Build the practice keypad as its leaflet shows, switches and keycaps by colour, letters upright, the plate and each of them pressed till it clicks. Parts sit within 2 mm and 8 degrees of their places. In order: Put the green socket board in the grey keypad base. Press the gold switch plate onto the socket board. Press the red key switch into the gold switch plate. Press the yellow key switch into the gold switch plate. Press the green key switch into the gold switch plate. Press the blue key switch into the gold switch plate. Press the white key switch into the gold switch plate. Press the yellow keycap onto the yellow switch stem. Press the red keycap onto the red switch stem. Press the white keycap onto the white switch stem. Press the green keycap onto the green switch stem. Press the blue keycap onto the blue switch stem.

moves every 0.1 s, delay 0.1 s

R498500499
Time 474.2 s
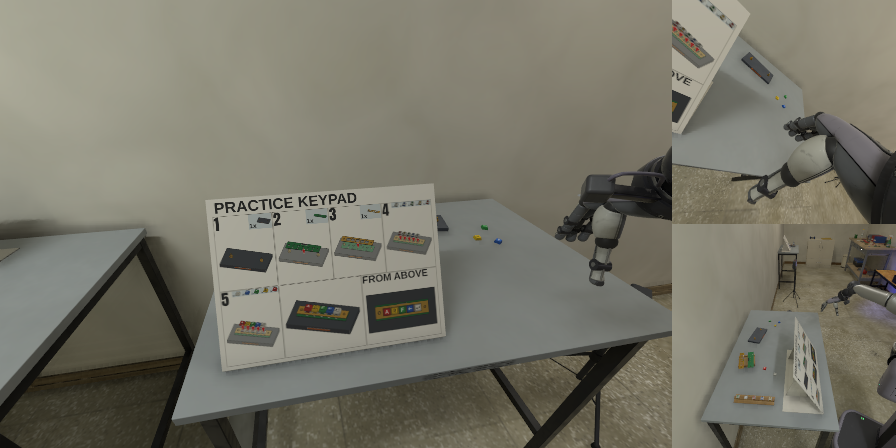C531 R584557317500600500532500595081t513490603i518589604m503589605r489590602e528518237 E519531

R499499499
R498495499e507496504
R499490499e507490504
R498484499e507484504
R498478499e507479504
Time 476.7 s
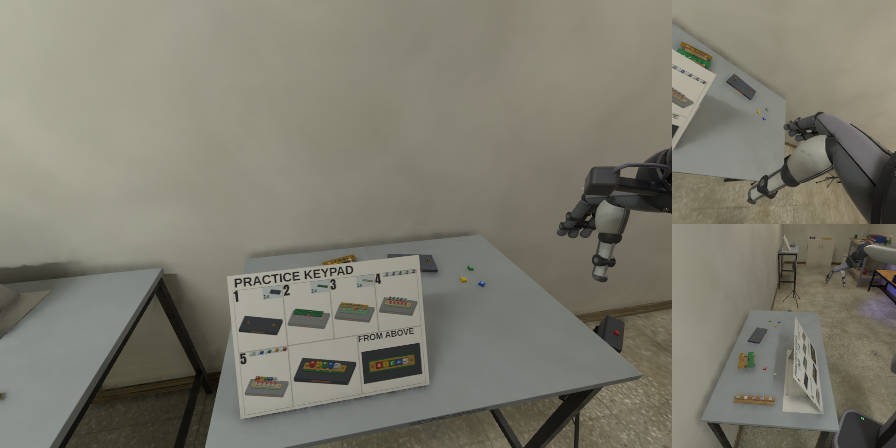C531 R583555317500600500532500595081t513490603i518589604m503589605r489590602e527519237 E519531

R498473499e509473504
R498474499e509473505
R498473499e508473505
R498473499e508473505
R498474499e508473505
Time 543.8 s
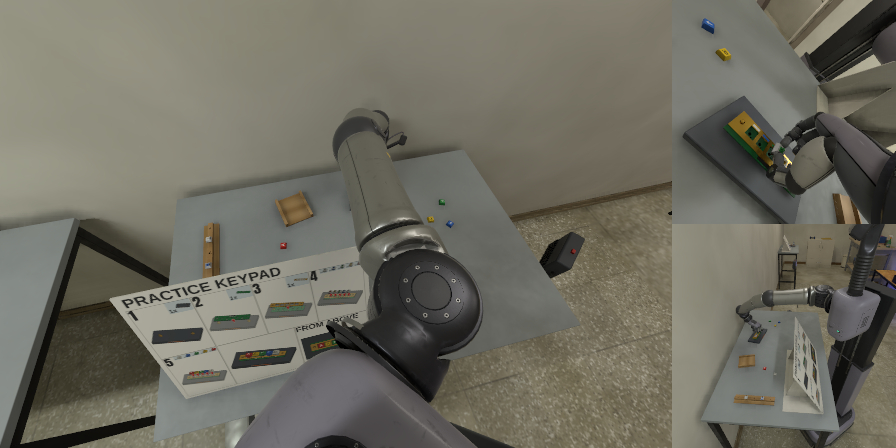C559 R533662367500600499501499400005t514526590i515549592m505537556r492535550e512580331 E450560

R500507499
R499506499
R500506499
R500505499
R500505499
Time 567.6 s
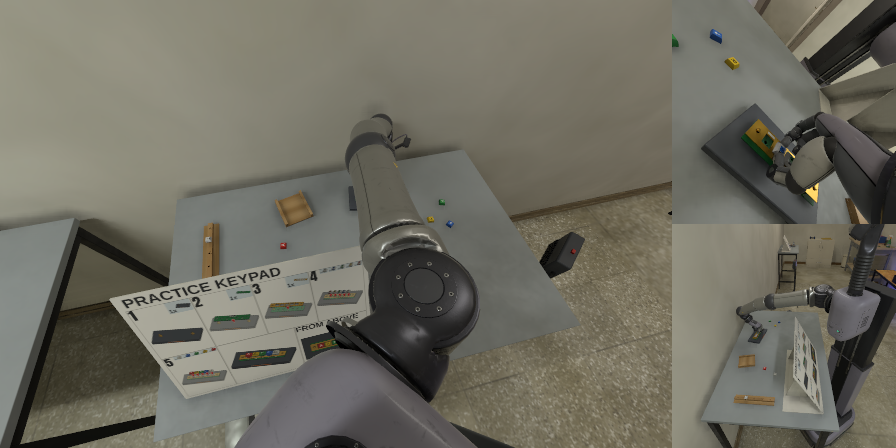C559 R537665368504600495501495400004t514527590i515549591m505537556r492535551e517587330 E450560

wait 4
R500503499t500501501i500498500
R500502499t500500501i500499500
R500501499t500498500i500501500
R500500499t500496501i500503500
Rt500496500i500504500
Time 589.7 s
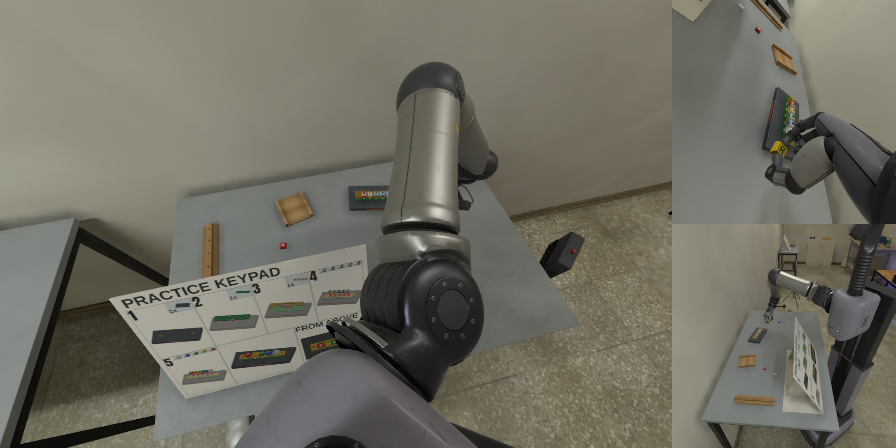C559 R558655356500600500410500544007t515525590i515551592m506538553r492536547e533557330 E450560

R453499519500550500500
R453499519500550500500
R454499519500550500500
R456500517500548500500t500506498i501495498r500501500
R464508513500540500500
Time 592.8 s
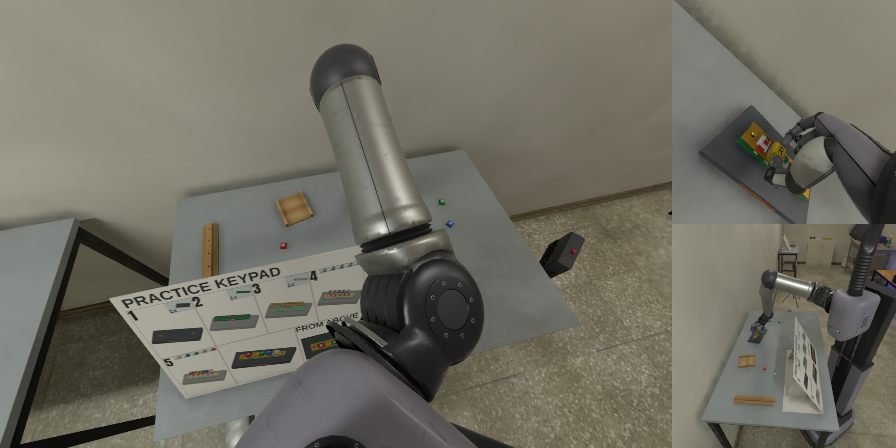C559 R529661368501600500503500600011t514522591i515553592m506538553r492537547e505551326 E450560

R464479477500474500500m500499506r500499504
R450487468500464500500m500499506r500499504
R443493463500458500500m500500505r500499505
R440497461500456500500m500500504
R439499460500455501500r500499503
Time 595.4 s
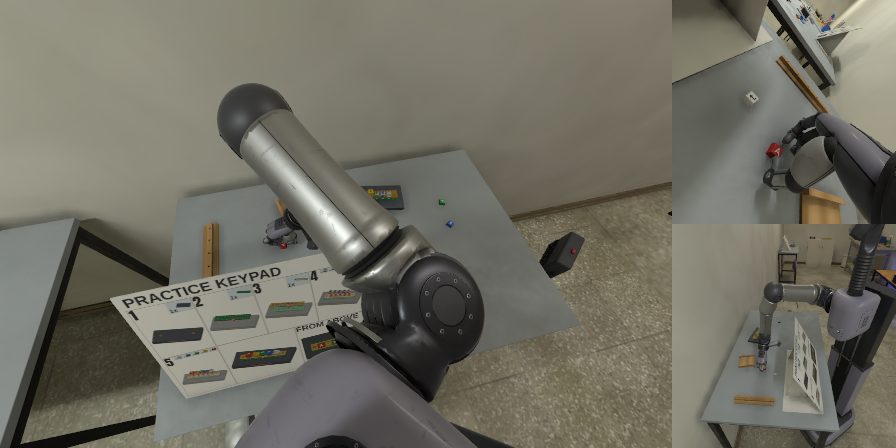C559 R464669327500600500400500492012t514522590i514557591m506536562r492534555e478555312 E450560

Rt500499501i500501501
hold
hold
Rt500504500i500496500
Rt500505500i500495500
Ri500494500
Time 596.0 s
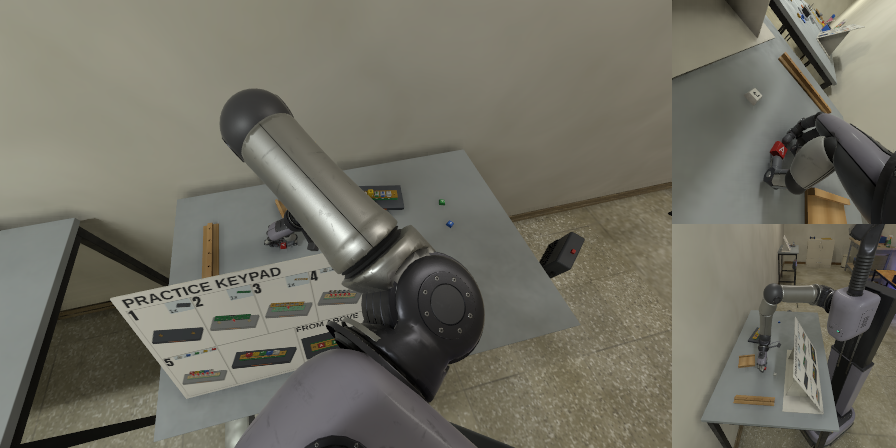C559 R464671327500600500400500492011t514522591i514556592m506536562r492534555e478557313 E450560

Rt500503500i501495500
Rt500499499i500498499
Rt501502498i501496497m500500498r500500498
Rt501503498i501496497m500500497
Rt501505498i501495498r500500497
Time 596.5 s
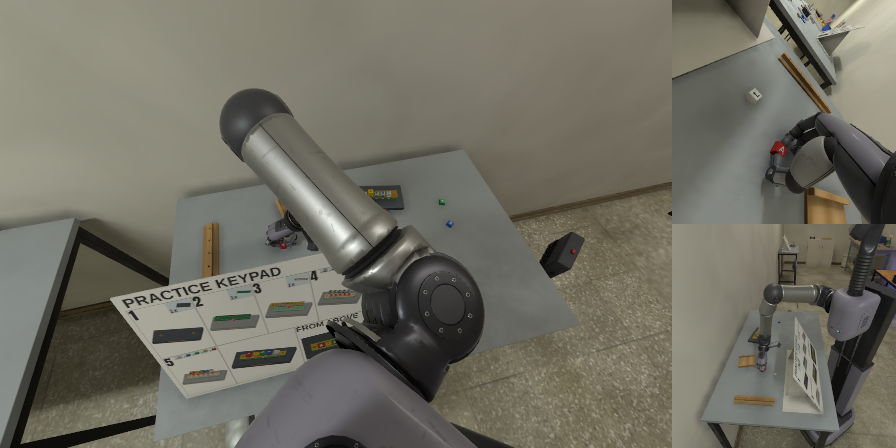C559 R464671327500600500400500492007t514525590i515551592m506536562r492534555e478557313 E450560

Rm500500497
Rt500506498m500500497r500500498
Rr500500498
Rm500500497r500500498
hold
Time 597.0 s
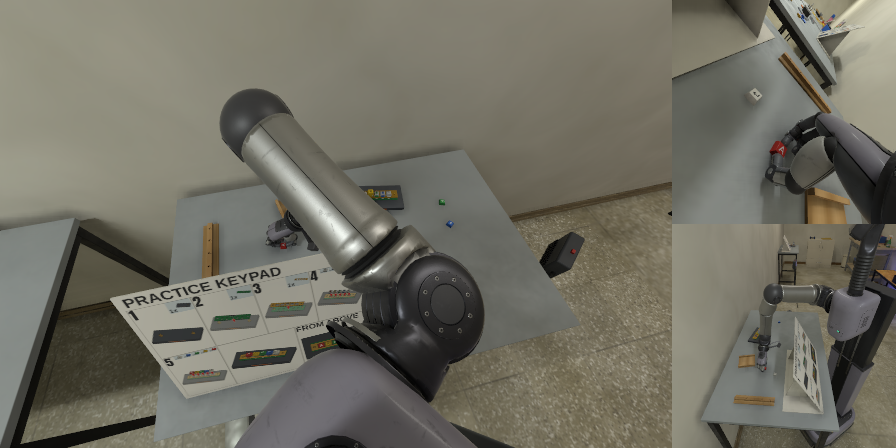C559 R464671327500600500400500492006t515525591i515551592m506536557r492534551e478557313 E450560

R499498499m500500497r500500498
R499495499
R500487499
R500476499m500501499r500501498
R504465501500503500500
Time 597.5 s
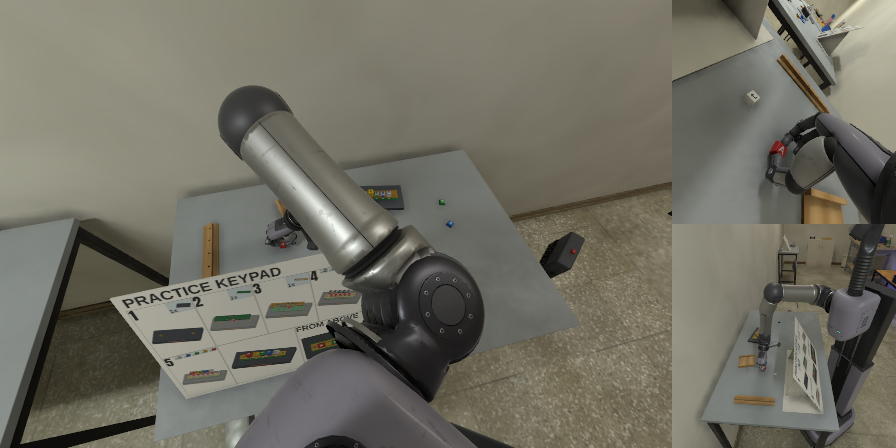C559 R464669327500600500400500493006t514525591i515551592m506536553r492534549e478555312 E450560

R511456506500508500500
R524459515500518500500
R538472524500529500500r500501499
R549487532500538501500
R555496536500542500500
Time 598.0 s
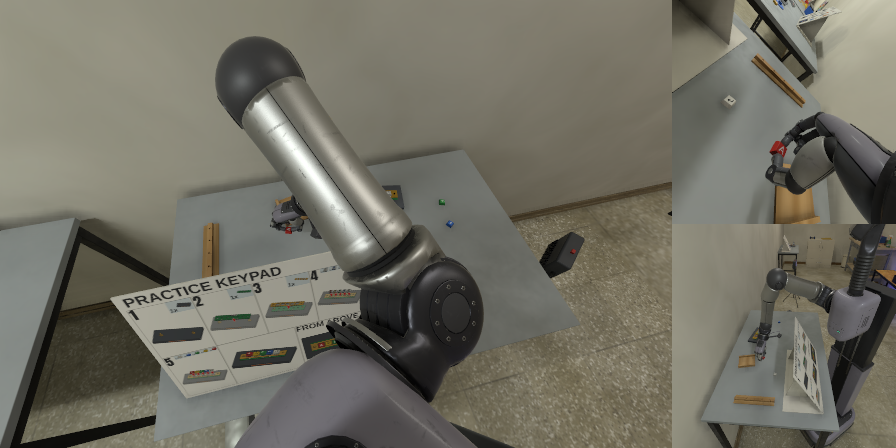C559 R472655333500600500401500513007t514525591i515551592m506537553r492536547e483542311 E450560

R557499538500544500500
R557499537500544500500
R557499537500544500500
R557499537500544500500e522503513
R557499537500544500500e519504511
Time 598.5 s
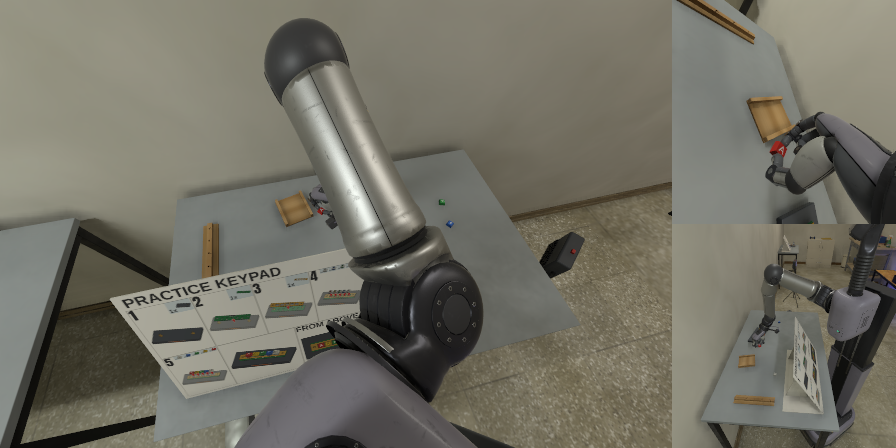C559 R494655348499600500426500568007t514525591i515551592m506537553r492536546e494541318 E450560

R557499537500544499500e518505510
R557500537501544499500
R556501537501543499500
R548506532501537499500
R535513523500528500500
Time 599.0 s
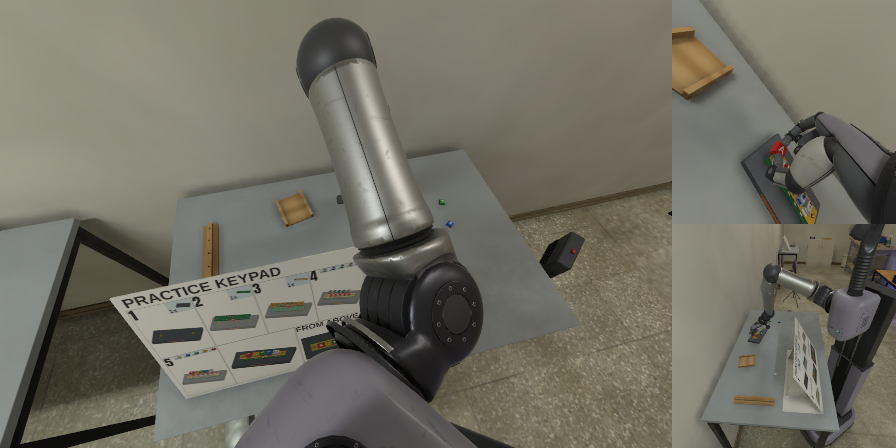C559 R517655363500600500478500598007t514525591i515551592m506537553r492536546e502543322 E450560

R520516513500517500500
R509511506
hold
hold
R500500499
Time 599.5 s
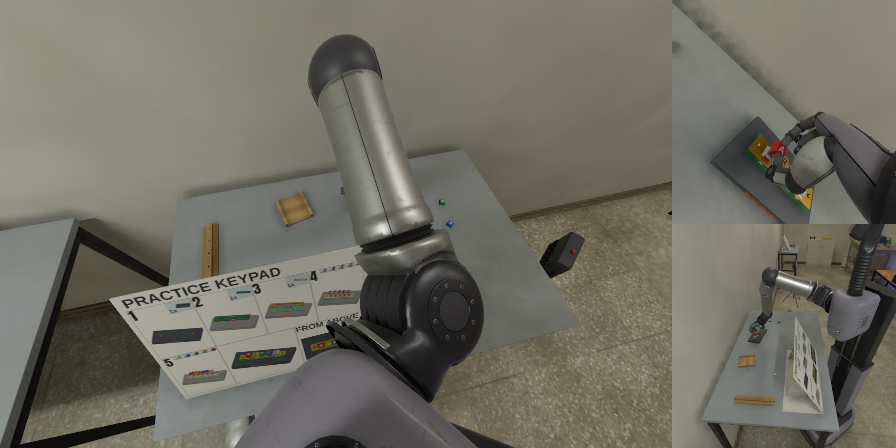C559 R524659368499600500498500600007t514525591i515551592m506537553r492536546e504548325 E450560

hold
hold
R499501499501501499500
R499503499501502499500
R499505498
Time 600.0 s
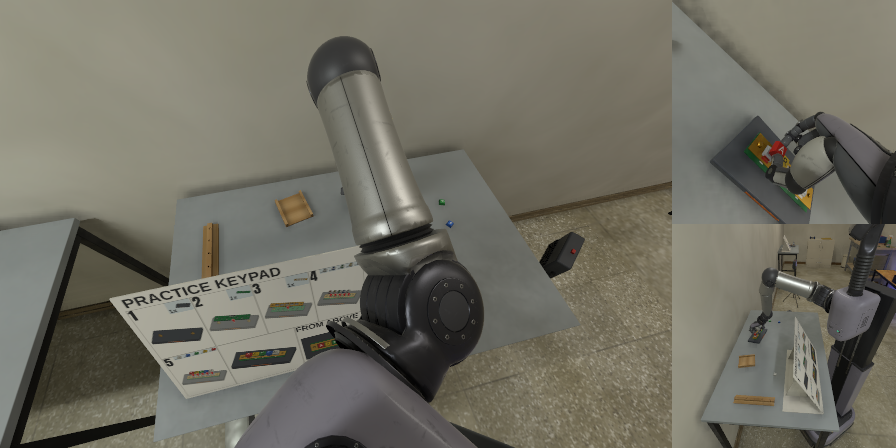C559 R524660368500600500499500600007t514525591i515551592m506537553r492536546e504549325 E450560

R500507499
R500508499
R500508499
R500507499
R500506499
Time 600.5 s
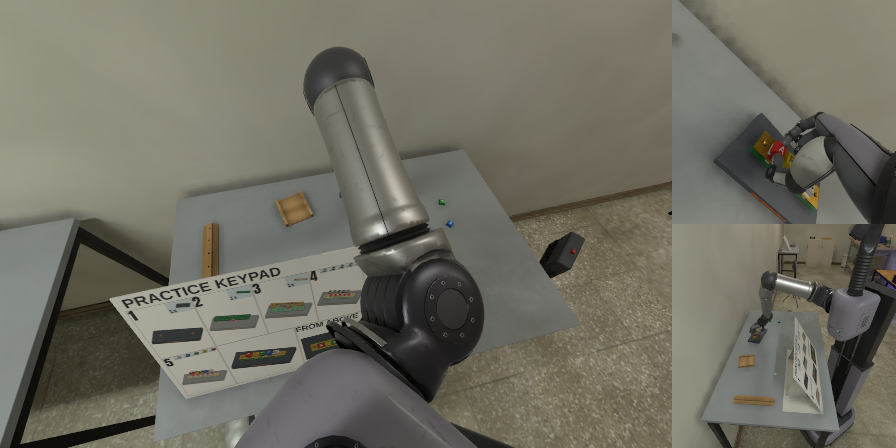C559 R524663368500600501500499600007t514525591i515551592m506537553r492536546e502552326 E450560

hold
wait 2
R500500499t501504499i500496499
R500498499t500501500i500499500
R500496499t500499500i500501500
R499493499t500498500i500502500
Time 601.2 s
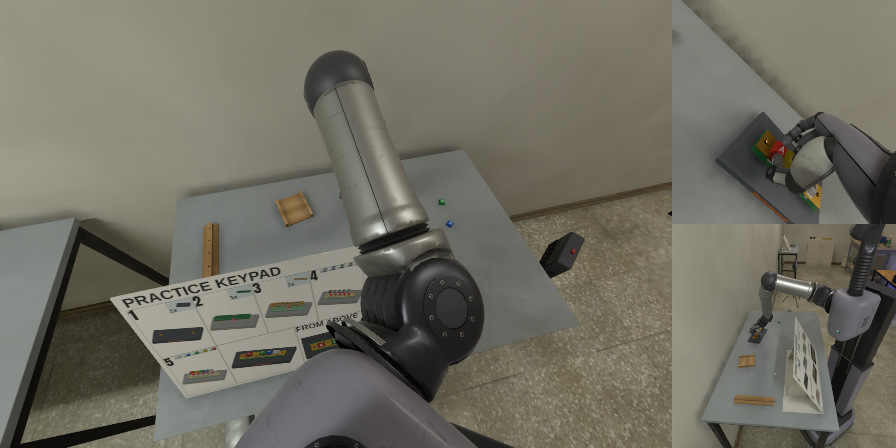C559 R525664368500600501500499600007t514525590i515551592m506537553r492536546e503553326 E450560

R498484498t500496500i500504500
R494476496500497500500t499495501i499505500
R480475487500487500500t499496500i499507500m500499504r500499504
R463479478500476500500t500498500m500500505r500499505
R449487469500466500500m500500505r500500506e482484486
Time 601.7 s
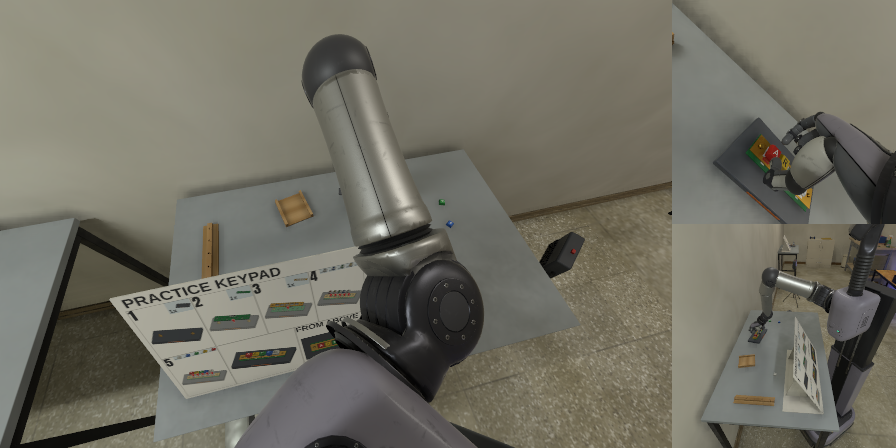C559 R523658367500600500496500600015t514520591i514557592m506537554r492536547e502547324 E450560

R441493464500461500500m499500505r500499505
R438497460499459500500m499500505r500499504
R439499458499459500500
R441499455499458500500m500500502
R443499454500458501500
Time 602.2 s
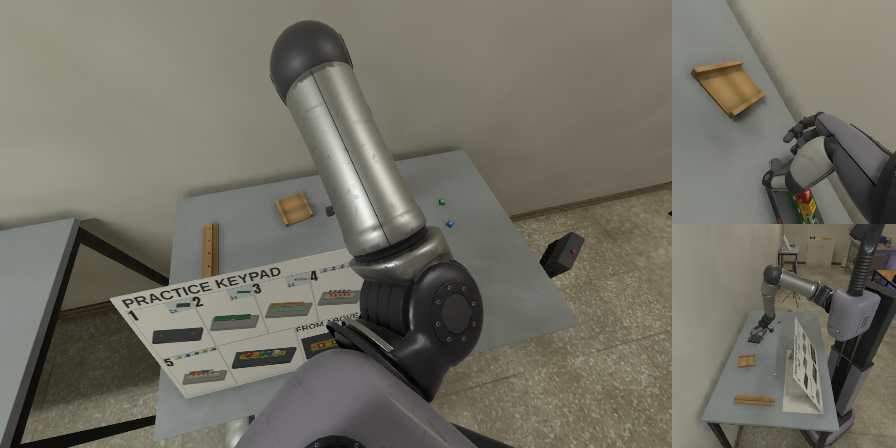C559 R501655354501600500448500585017t514519591i514560592m505537562r492534555e494542318 E450560

R445500451500458501500
R446500449500458501500
R449500446499458500500e473499478
R451499445499458500500
R453499443499459500500
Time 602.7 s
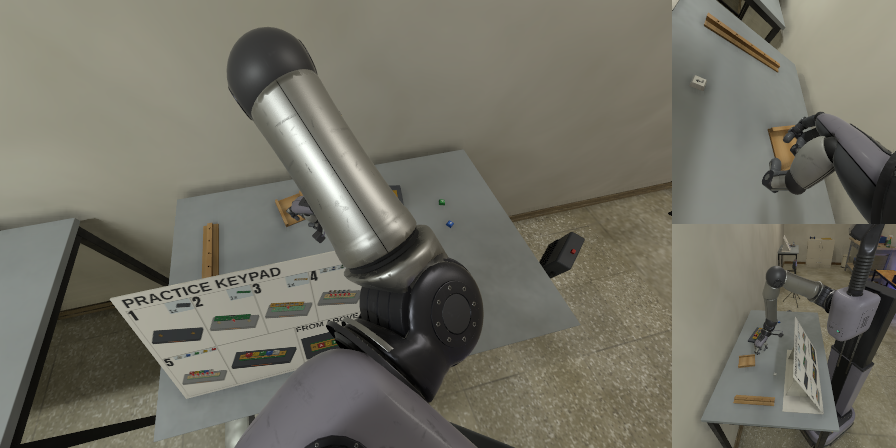C559 R478655335500600501409500542017t514519591i514560592m505537562r492534555e484541311 E450560

R455501443500460500500
R459509446500462500500
R465519452500467500500
R477528467499478500500
R488531482
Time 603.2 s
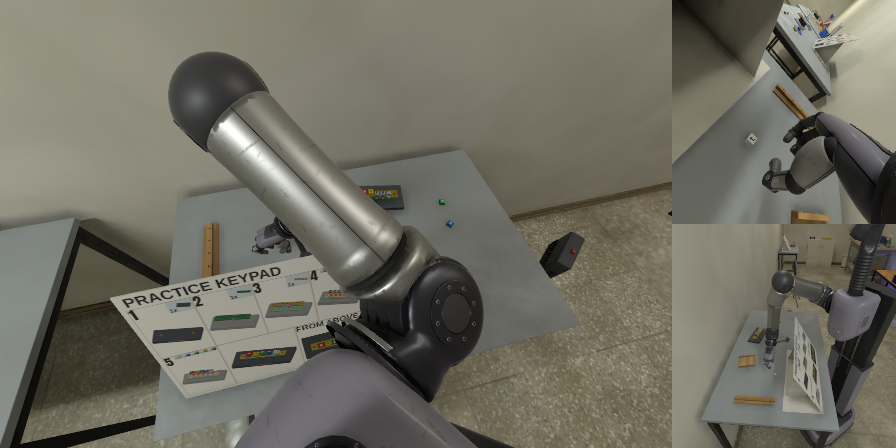C559 R461657313500600501401501489017t514519591i514560592m505537562r492534555e474542301 E450560

R496524493
R499513498500499501500
hold
R500500499
hold
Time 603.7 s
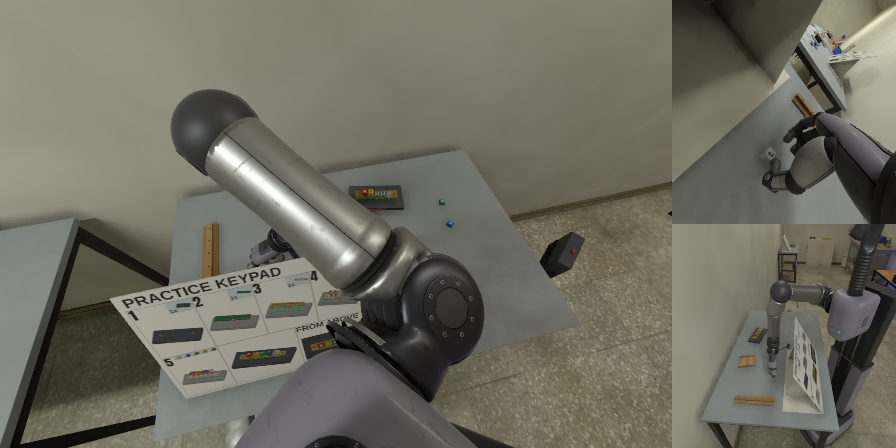C559 R458665309500600500402500479017t514519591i514560592m505537562r492534555e470550302 E450560

hold
R500506499500503500500t500501499i500498499
R501512500500505500500t500505499i501495498m500500499r500500499
R501515500t500501499i500498499m501500500r500500501
R500514500t500505499i500496499m500500499r500500499
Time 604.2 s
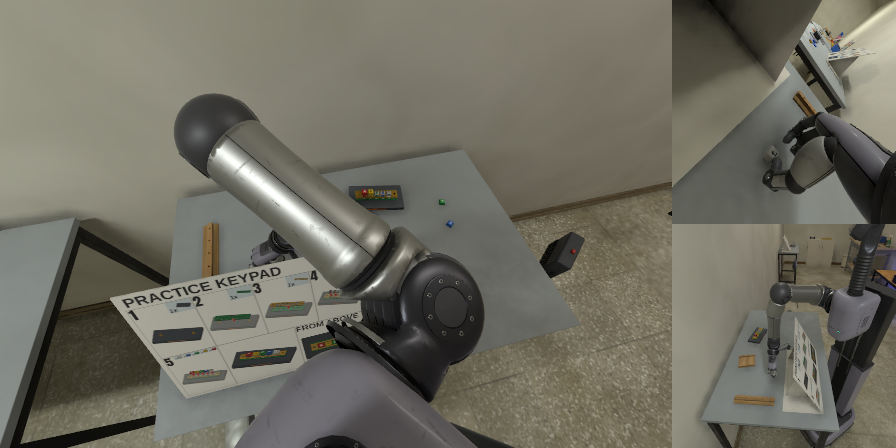C559 R458668309500600500402500482013t514521590i514557591m505537562r492534555e470552303 E450560

R500510500t500500501i500500501m500500501r500500501
R500505499t500501500i500497500m499500500r500499500
Rt500499501i500501501m500500501r500500501
hold
hold
Rt500505500i500495500
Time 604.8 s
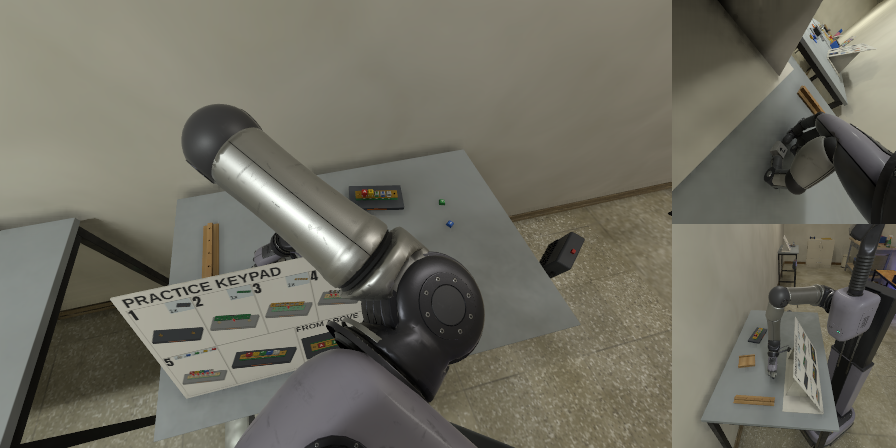C559 R458671309500600500401500483011t514523590i515556592m505537562r492534556e470555304 E450560

hold
hold
Rt500501500i500497500
Rt500499499i500498499m500500499r500500499
Rt501502498i501495498m500500497r500500497
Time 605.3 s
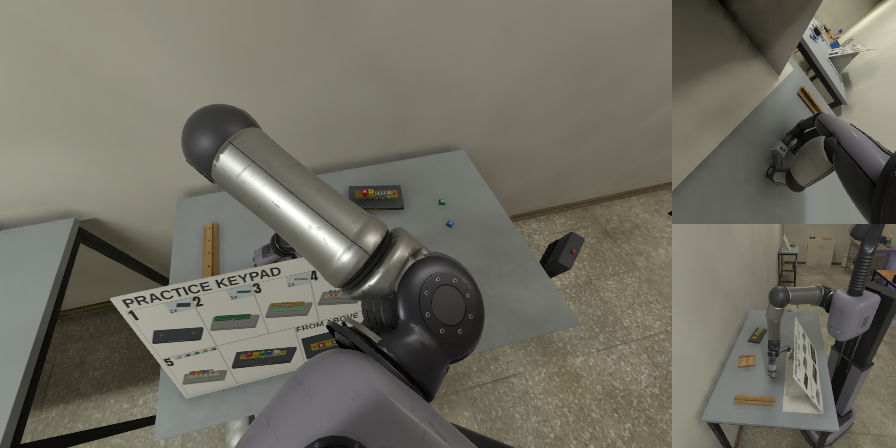C559 R458671309500600500401500483006t514526591i515552592m505537563r492534556e470555304 E450560

Rt501503498
Rt501505498i501495498m500500497
Rm500500497r500500498
Rr500500498
Rm500500497r500500498
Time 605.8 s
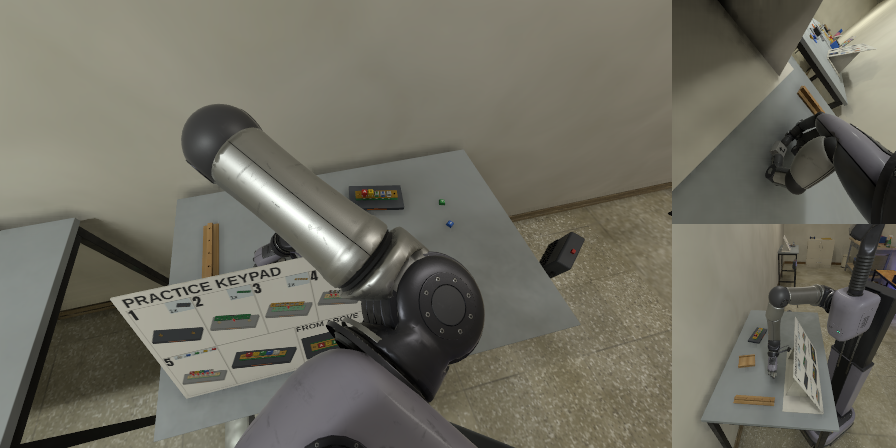C559 R458671309500600500401500483006t515525590i515551592m505537558r492534552e470555304 E450560

R500497499r500500498
R500492499
R500480499m500500498r500500498
R501468500500501500500
R508458508500506500500
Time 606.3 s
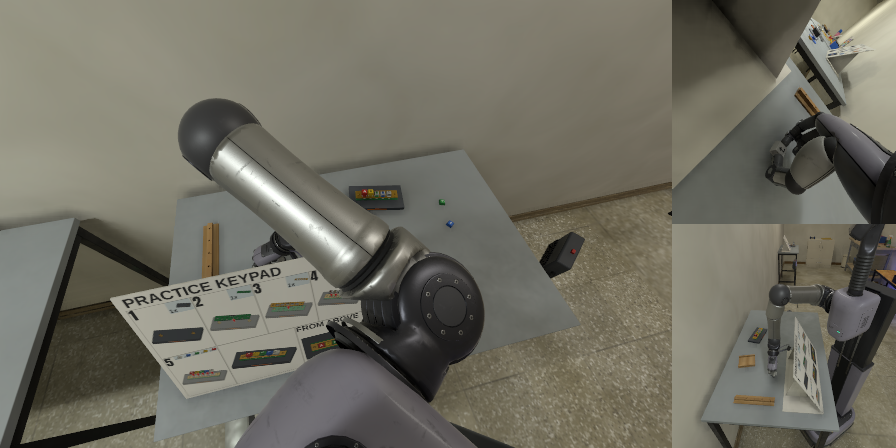C559 R458668309500600500401500483006t515525590i515551592m505537555r492534549e470553303 E450560

R519457518500513499500m500501498r500501498e518459496
R532468531500521499500e522472507
R543482541500528500500e525486518
R550493548500532500500e527497527
R554498550500534500500r500501500
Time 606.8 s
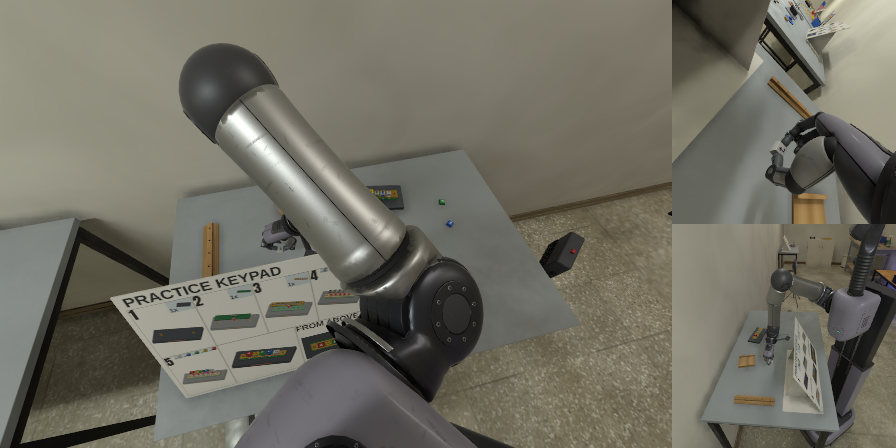C559 R468655320500600500400500507007t515525590i515551592m505538553r492535547e477540304 E450560

R555499549500535500500
R556499547500535500500
R558499546501535500500
R559499544501535500500
R561499542501535499500
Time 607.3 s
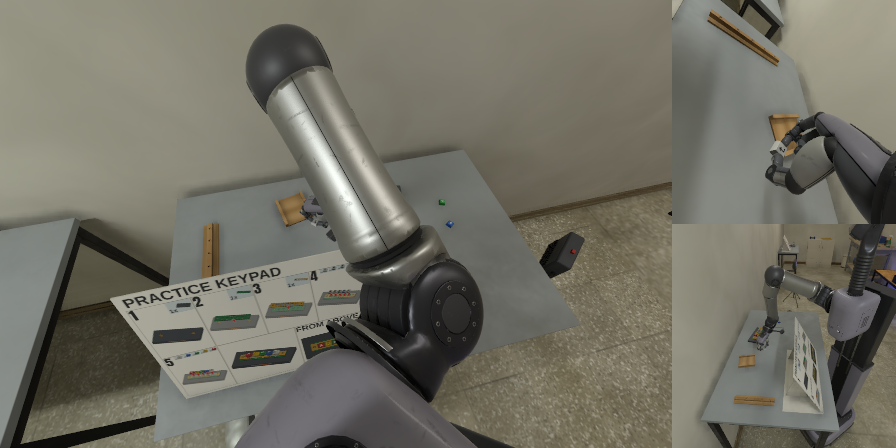C559 R490655339499600500415500553007t515525590i515551592m505538553r492536547e489542315 E450560

R562499540500535499500
R563499538500535499500
R564499536500535500500
R565499535501535500500
R566499533501535500500
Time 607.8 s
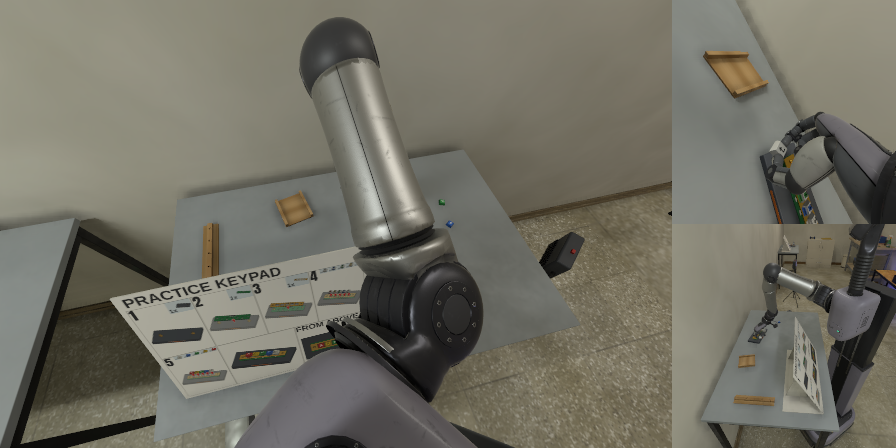C559 R516655355500600499450500586007t515525590i515551592m505538553r492536547e503543322 E450560

R567500532501534499500e528508510
R564502529500533499500e526510509
R551509523500526499500
R535516515500518500500
R519515508501510500500
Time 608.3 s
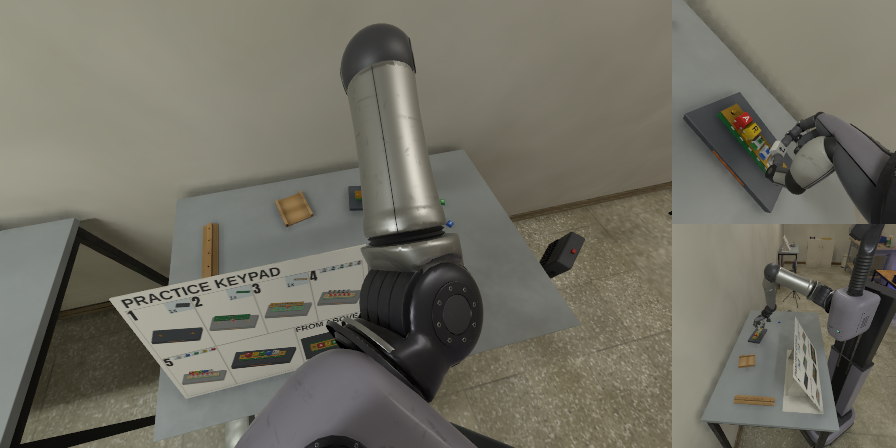C559 R540656367500600499491501600007t515525590i515551592m505538553r492536547e514546327 E450560

hold
hold
hold
hold
R500501498500501499500
R500503498499503498500
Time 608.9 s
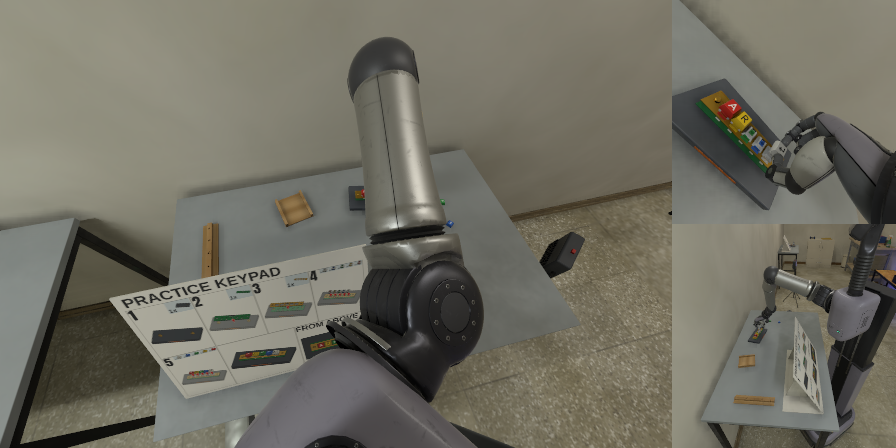C559 R543659369500600500497500600007t515525590i515551592m505538553r492536547e517550328 E450560

R500506498
R500508499
R500509499
R500508500
R499507499
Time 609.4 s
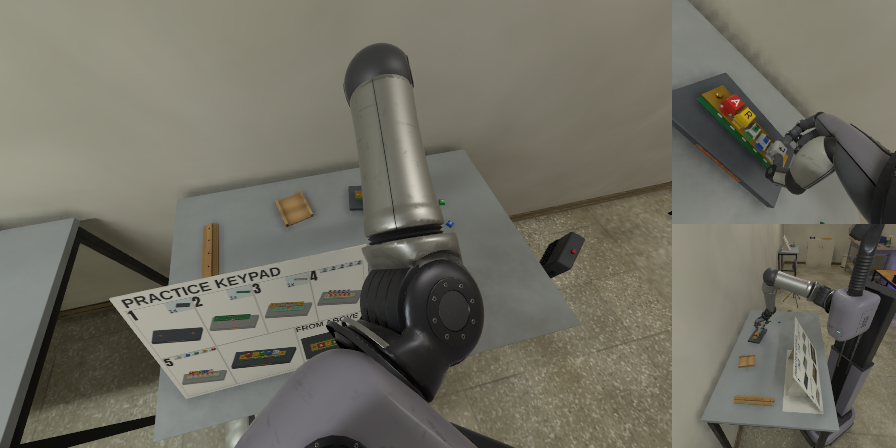C559 R544662368501600499500501600007t515525590i515551592m505538553r492536547e516552329 E450560

R499506499
hold
hold
hold
R500500499t500504499i500496498
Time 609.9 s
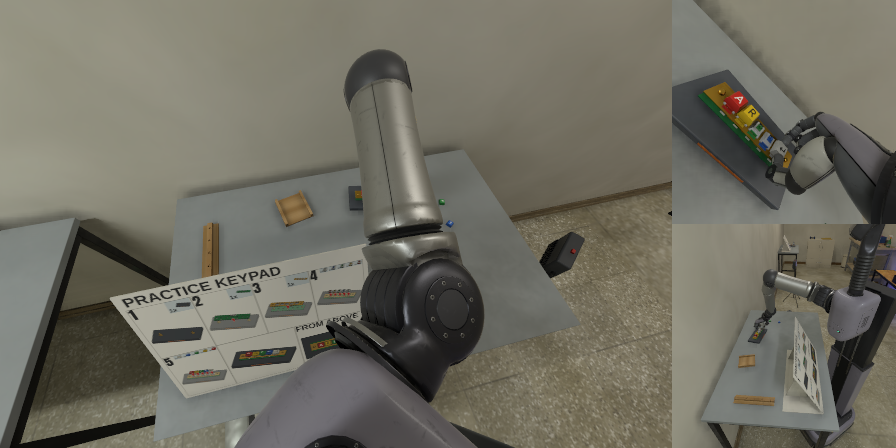C559 R544664369501600500500500600007t514525590i515552591m505538553r492536547e516554330 E450560

R500498499t500501500i500498500
R500497499t500499500i500501500
R500494499t500498500i500502500
R500485499t500496501i500504500
R502477498500503500500t500495501i500505500
R511474498500514500500t499496500i499506500m500499504r500499504
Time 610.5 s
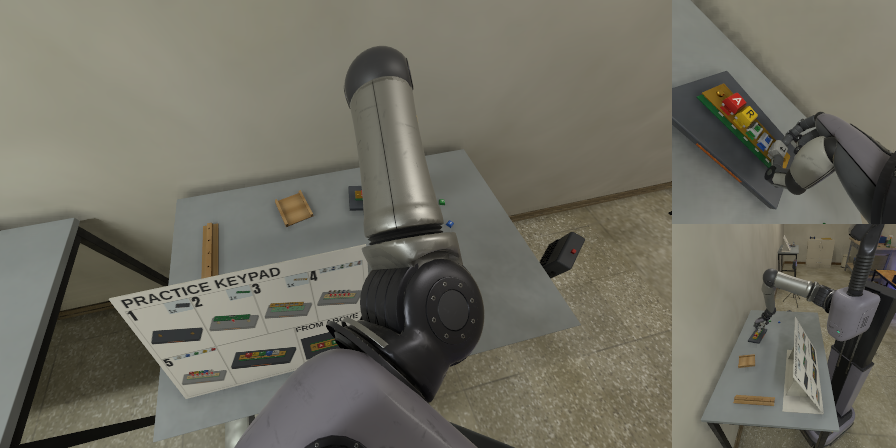C559 R544662368501600499500501600010t514523590i515553591m505538553r492536547e516552329 E450560

R522477496500527500500m500500505
R532485496501538500500t500499500m500500506r500499504
R537492495501543500500m500500505r500499504
R538497495501545500500m500499504r500499504
R539499495500546500500m500499503
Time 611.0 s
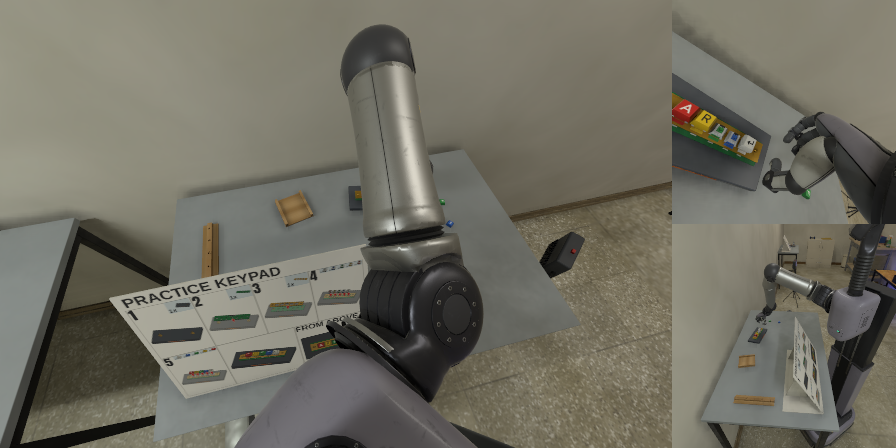C559 R552654368501600499534500594017t514519591i514559591m505537559r492535552e514546327 E450560

R538499494500546500500m500500502r500500502
R538499494500546500500
R538499494501546500500
R538499495501546500500
R538499495501546500500
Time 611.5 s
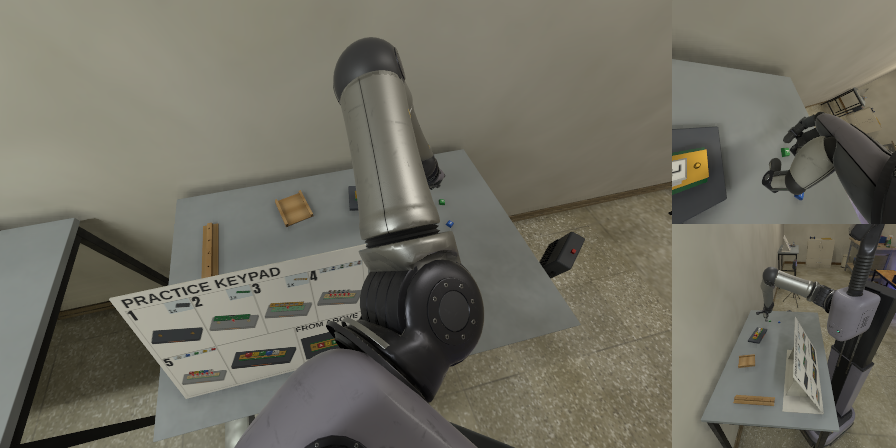C559 R568654366500600499584501555016t514519591i514559591m505537562r492534555e512551328 E450560

R538501495500545500500
R535510495500542499500e512534509
R530519495500536499500e517539509
R521528496500525499500e516540507
R511529497
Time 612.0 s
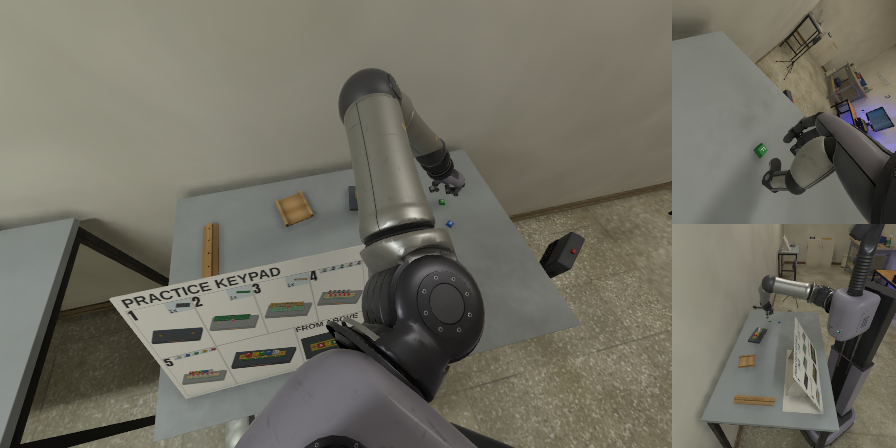C559 R583657364500600500600500497016t514519591i514559591m505537562r492534555e515562331 E450560

R504522498
hold
hold
hold
hold
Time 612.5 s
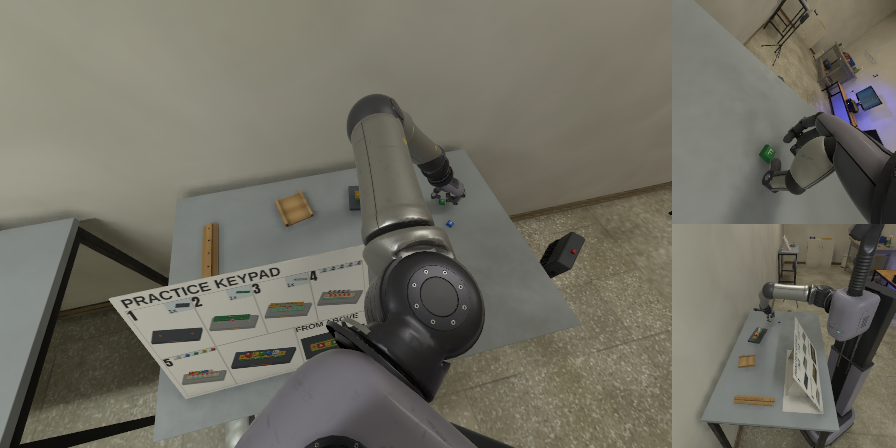C559 R586665363500600500599500485016t514519591i514559591m505537562r492534555e517571332 E450560

R500505500500498500500t500503500i500497500
R500511500500497500500t500503499i500497499
R500515500t500502500i500498500
R500515499t500503499i500497499m500500499
Rt500501500i500500501m499500500
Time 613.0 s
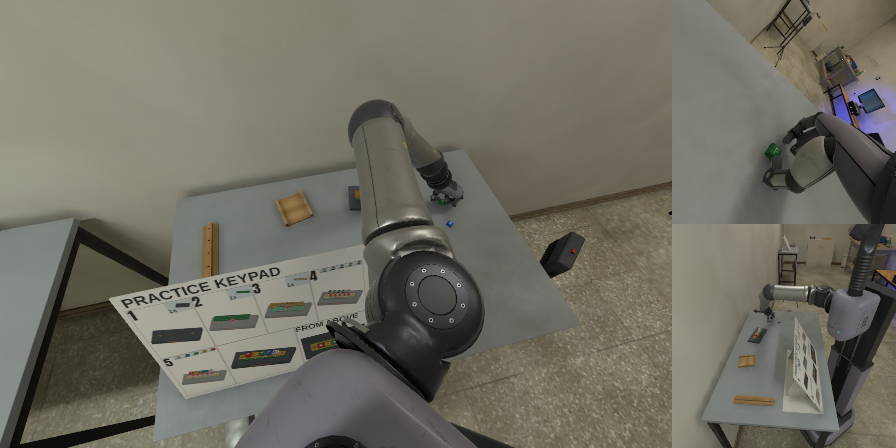C559 R586669364500600500599500488013t514522590i514557591m505537562r492534555e518573332 E450560

R499505499t500502499i500497499m500500499
Rt500499501i500501501m500500501
hold
hold
Rt500504500i500496500
Rt500505500i500495500
